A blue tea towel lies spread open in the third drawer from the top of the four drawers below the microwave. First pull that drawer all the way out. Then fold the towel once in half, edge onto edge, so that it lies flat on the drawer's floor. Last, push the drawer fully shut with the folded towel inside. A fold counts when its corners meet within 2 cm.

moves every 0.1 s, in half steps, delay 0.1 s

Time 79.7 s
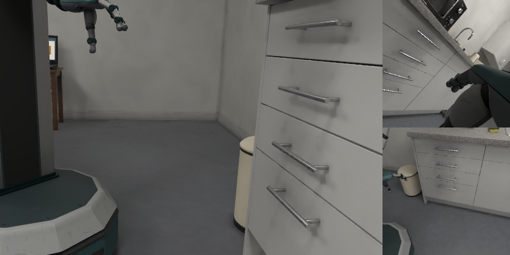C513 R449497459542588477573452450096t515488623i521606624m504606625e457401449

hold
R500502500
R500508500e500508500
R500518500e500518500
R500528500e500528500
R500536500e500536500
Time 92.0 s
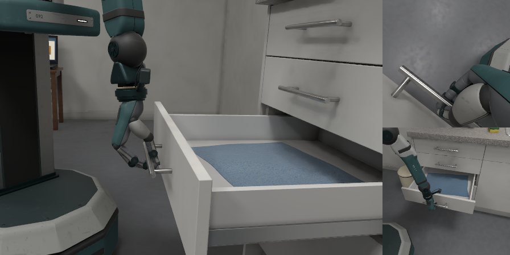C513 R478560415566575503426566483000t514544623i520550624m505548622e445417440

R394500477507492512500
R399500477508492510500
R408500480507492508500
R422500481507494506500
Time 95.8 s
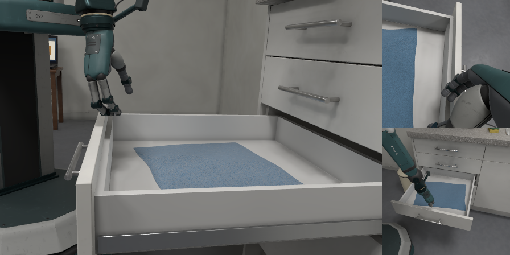C513 R467528422532583545480552417051t515513624i521580626m504580625e428389450

R529508532487464494500
R525512531488464496500
R521514533486464497500
R517516532485464495500
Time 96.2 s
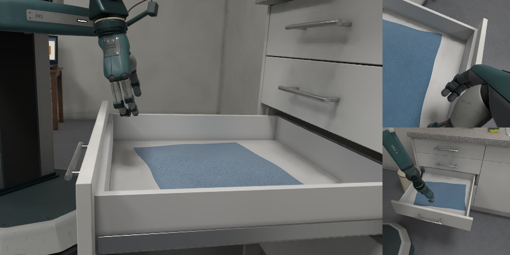C513 R472530428522587544504545411051t515513624i521580626m504580625e432390452

R514518531483464496500
R512520532483464496500
R510522531483464496500
R509522533484466498500
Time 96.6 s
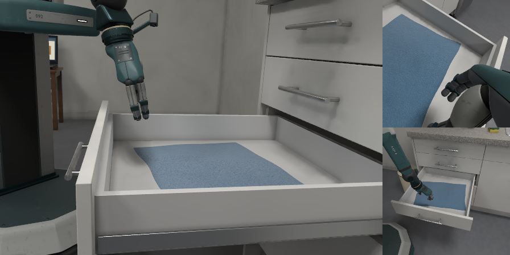C513 R475534433514591539529534410051t515513624i521580626m504580625e437393454

R508522531483466496500
R509522533483466496500
R508522531481466496500
R508522531481464496500
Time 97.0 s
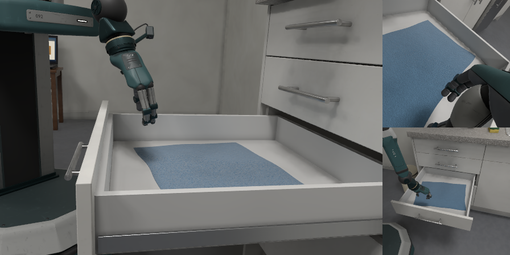C513 R476538439508595530551522417051t515513624i521580626m504580625e442396455

R509522533481466496500
R509524533481466496500
R508522531481466496500
R508522531481466496500
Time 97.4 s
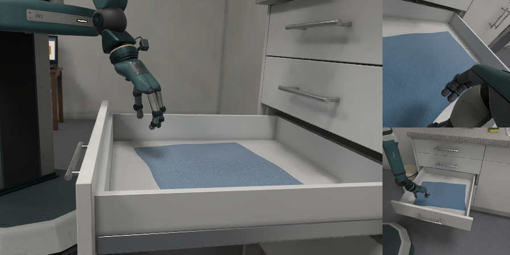C513 R477543445504598518570510430051t515513624i521580626m504580625e447402457

R506522532481468496500
R506522532481470496500
R506518526484474498500
R505512519489480498500
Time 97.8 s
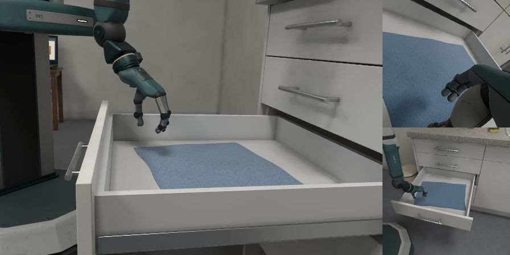C513 R478548451503600506585500447051t515513624i521580626m504580625e453407459

R502506512493490498500
hold
hold
R500500500
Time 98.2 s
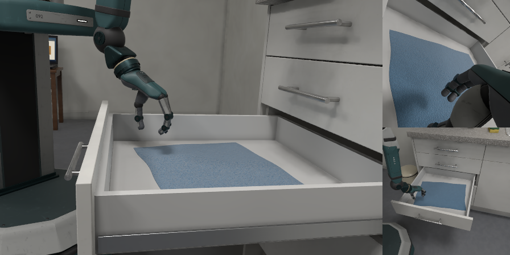C513 R479549452504600501588498452051t515513624i521580626m504580625e454409460

R500504500
R498520505500498500500
R495540510
R495552508500498500500
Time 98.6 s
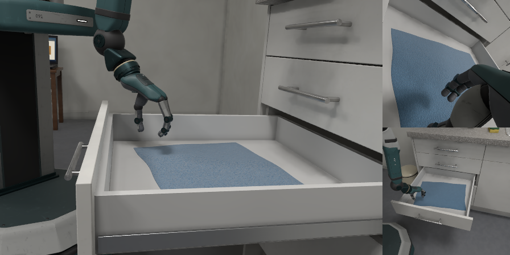C513 R478553453503600501588498453051t515513624i521580626m504580625e456413459

R496552506500498500500
R497542503
R499530503
R500520500
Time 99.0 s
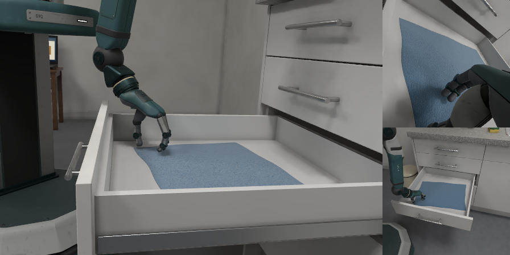C513 R477562454503600501589498454051t515513624i521580626m504580625e460422458

R500514500
R498512501
Rt500501500
hold
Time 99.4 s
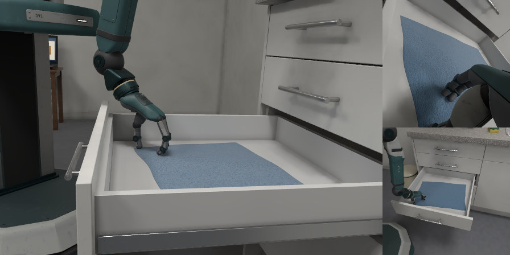C513 R478562454503600502589499454052t515513624i521580626m504580625e460423458

hold
R501508497t500505500i500495500m500495500
R503506497
R505506496i500494500
R505506496i500494500m500495500
R505506496t500505500i500494500m500495500
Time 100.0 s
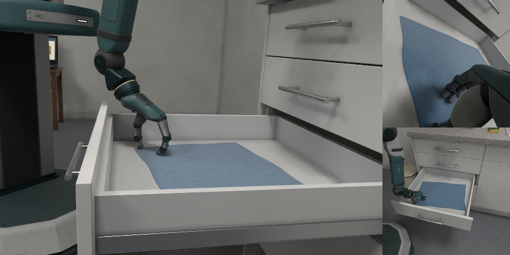C513 R478562454502600502589499454046t515514624i521574626m504575625e460423458

R507506495t500500501i500494500m500495500
R507506497i500494500m500495500
R507506497i500494500m500495500
R507506495t500502500i500494500m500495500
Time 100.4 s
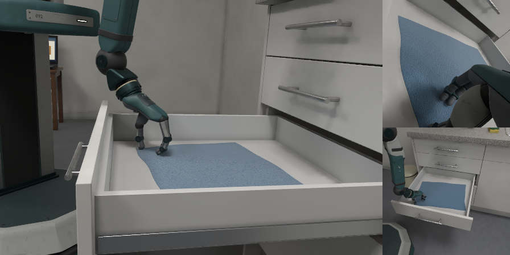C513 R480562453502600502589499454041t514512625i521566626m504569625e460422458

R507506495i500494499m500495500
R507508495t501502499i500493499m500495500
R505506496i500494500m500495500
R505506496m500495500
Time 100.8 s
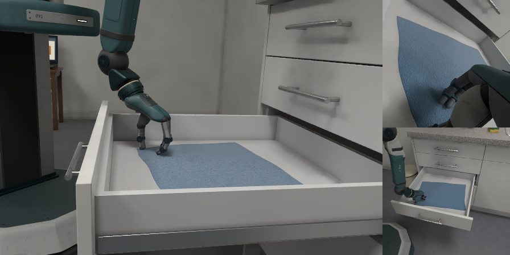C513 R481562453502600502589499454036t514509624i521559625m504563625e460422458

R505506496i500496500m500495500
R505506496i500495500m500496500
R505506496i500495500m500496500
R507506495i500495500m500496501
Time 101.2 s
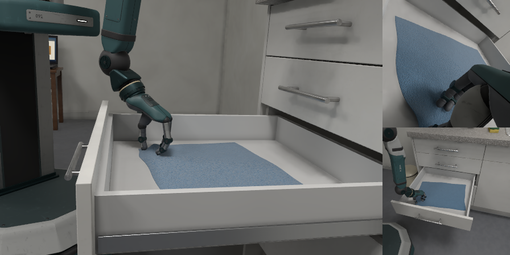C513 R482562452503600502589498454030t515510624i521553626m505558625e460422458

R505506496i500495499m500496501
R503506497m500496500
Rm499496500
R500506500m499496500
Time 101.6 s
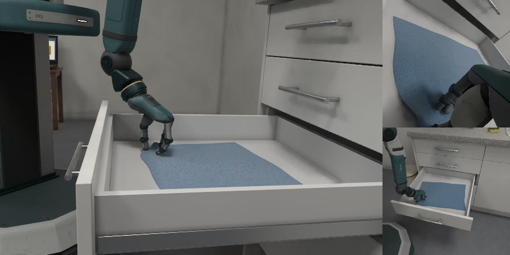C513 R483562451503600501589498454024t515510624i521547625m505552625e460422458

Rm500496501
Rt500509500i500498499m500501500
Rt500515499i499496498m500500499
Rt501519499i499494498m500499499
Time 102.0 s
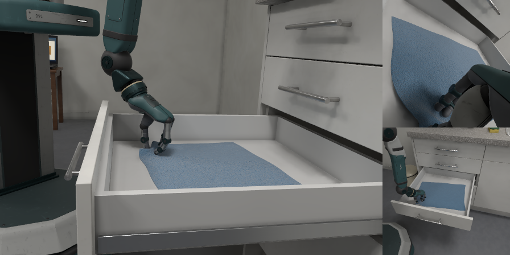C513 R483563451503600501589498454019t515512624i521545624m504548625e460422458

Rt501516499i499495498m500497499
Rt501511498m500497499
Rt500508499m500496499
Rt500508499
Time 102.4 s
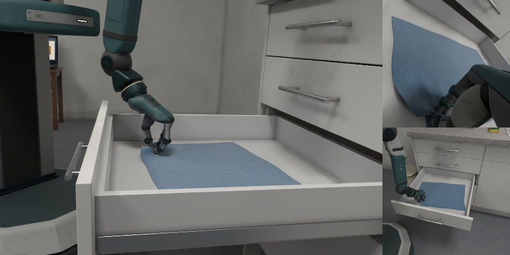C513 R483563451503600501589498454001t516527623i520542623m504545623e460423458

hold
Rt500509499m501498500
Rt500509498
R502496499
R507480502500498500500
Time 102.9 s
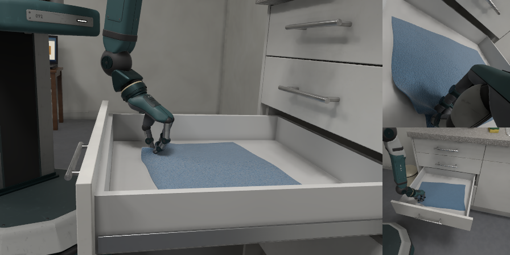C513 R483562451503600501589498454001t516528624i520543623m505544624e460422458

R513460506
R516448507500496500500
R517446506
R515452505500496500500
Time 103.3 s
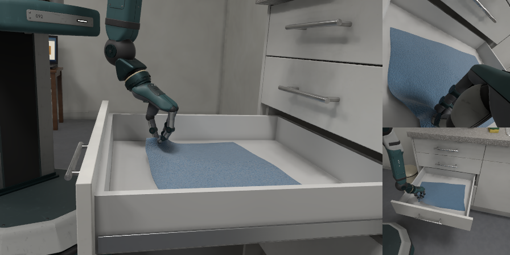C513 R486553452503600501590498456000t515529623i520543623m505545624e457413461

R512462504
hold
R503494501
Rt501508498
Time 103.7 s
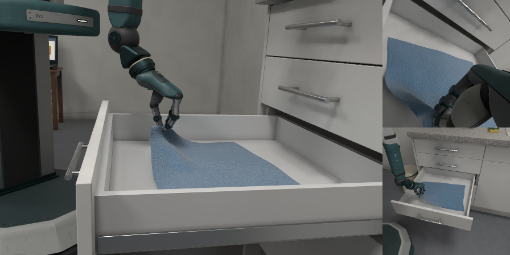C513 R488548453503600501590498457000t515529623i520544623m505545625e455408463

hold
hold
hold
hold
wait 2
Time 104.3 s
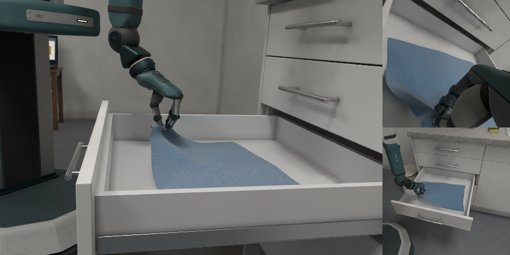C513 R488548453503600501590498457000t514529623i520544623m505545625e455408463

hold
hold
hold
hold
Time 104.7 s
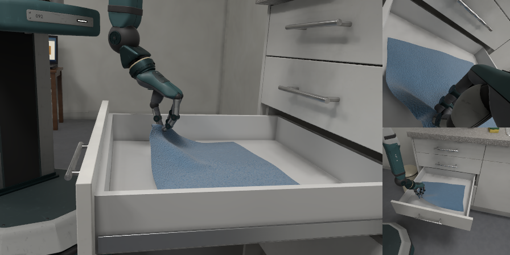C513 R488548453503600501590498457000t514529623i520544623m505545625e455408463

hold
hold
hold
hold
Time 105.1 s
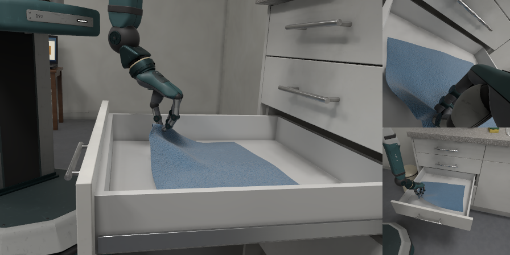C513 R488548453503600501590498457000t514529623i520544623m505545625e455408463

hold
hold
hold
hold
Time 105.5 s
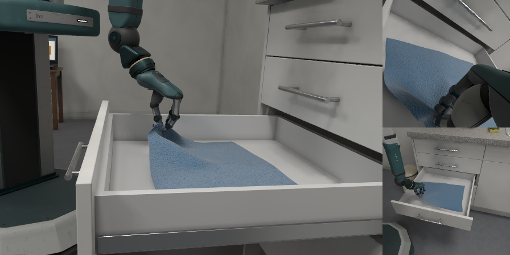C513 R488548453503600501590498457000t514529623i520544623m505545625e455408463

hold
hold
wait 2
R518494491496494501500
R540486480492490501500
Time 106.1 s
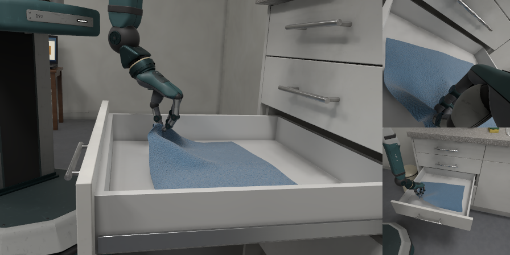C513 R489548452502600501591498458000t514529623i520544623m505545625e455408463

R559478471488486502500
R566474466486484503500
R571472462487482505500
R568474465487484505500
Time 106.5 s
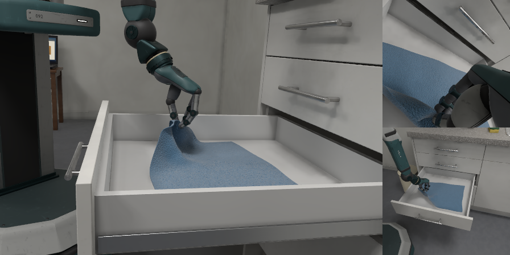C513 R502543446500600492595497469000t514530623i520544623m505544624e454406464

R559478469488486502500
R544482476490488502500
R525490486
R509496496
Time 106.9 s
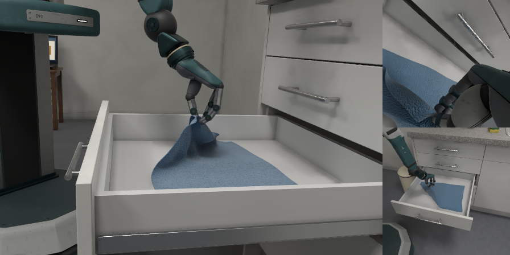C513 R511540440499599486597497477000t514530623i520544623m505544624e453405464

hold
hold
hold
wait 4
R512500508496494501500
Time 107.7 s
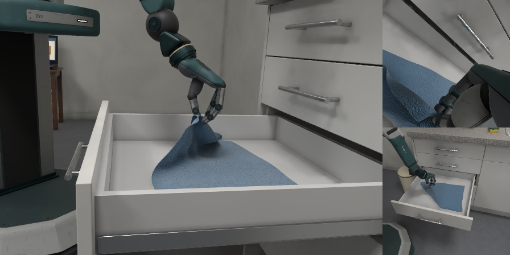C513 R511540440500599486597497477000t514530623i520544623m505544624e454405464

R525502516492486501500
R540504525490478502500
R548504531486474503500
R554502535486470501500
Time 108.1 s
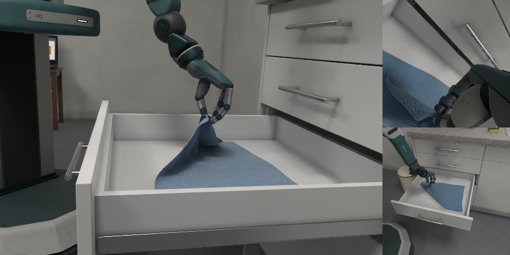C513 R518540444500598479600498490000t514529623i520544623m505544624e456408467

R558502538486470501500
R558504538486472501500
R554504535486474501500
R543502528487478501500
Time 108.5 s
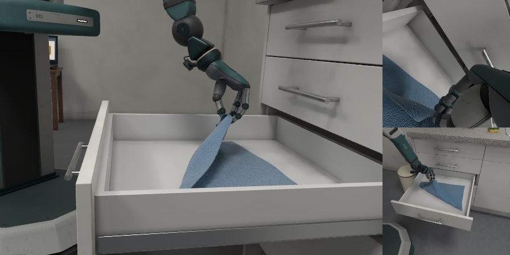C513 R530541451504595469599499511000t514529623i520544623m505544624e460412472

R530502523491484499500
R518500514496490500500
hold
hold
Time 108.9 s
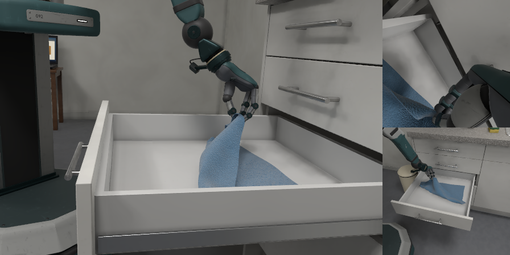C513 R534541454507594465598500519000t514529623i520544623m505544624e462413474

hold
hold
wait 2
R520512501499500492500
R543524505499500486500
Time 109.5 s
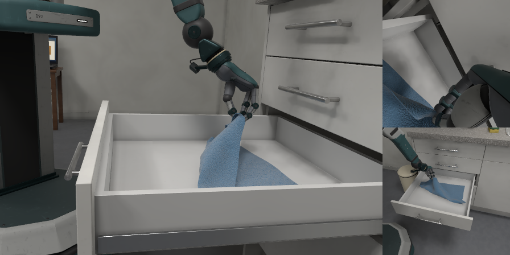C513 R536542454508593465598498518000t514529623i520544623m505544624e462415474

R557540514502500482500
R557544525506502483500
R533546545514506492500
R506540560520508501500
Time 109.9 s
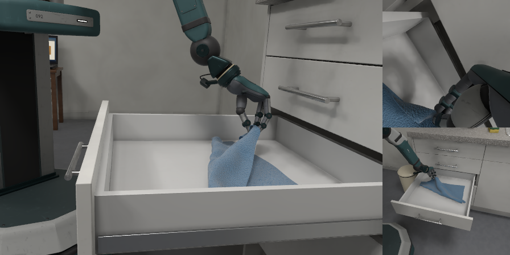C513 R546550459516594469598488516000t514529623i520544623m505544624e467426476

R489530560520508507500
R485520549516508509500
R490512530
hold
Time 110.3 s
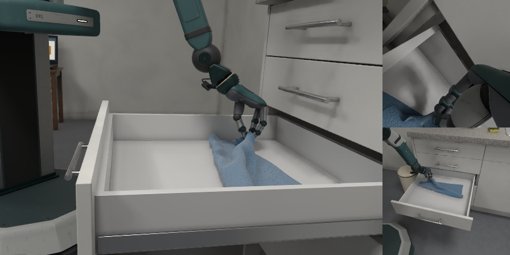C513 R543555469510597479599491510000t514529623i520544623m505544624e468428480

hold
hold
hold
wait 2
R482484498497498503500
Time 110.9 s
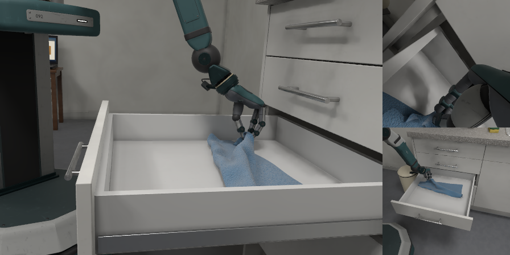C513 R543555469511597479599491510000t514529623i520544623m505544624e468428480

R463466497494494507500
R446448493491490510500
R437444492490488513500
R429446489488488513500
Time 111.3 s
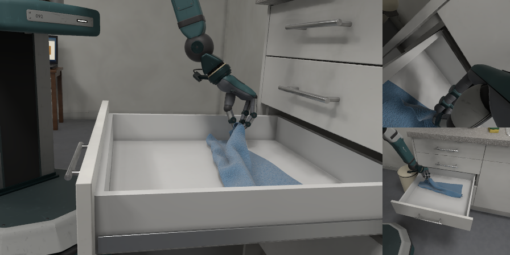C513 R533546468506596474599498516000t514529623i520544623m505544624e464416480

R425452488488488513500
R421460485489488515500
R419466484489488515500
R416476481491490516500
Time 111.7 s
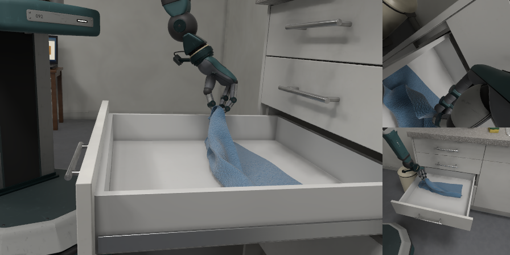C513 R518538465501594467597508525000t514529623i520544623m505544624e457403479

R415482479493492516500
R427488483494494513500
R443492486495494510500
R469496491
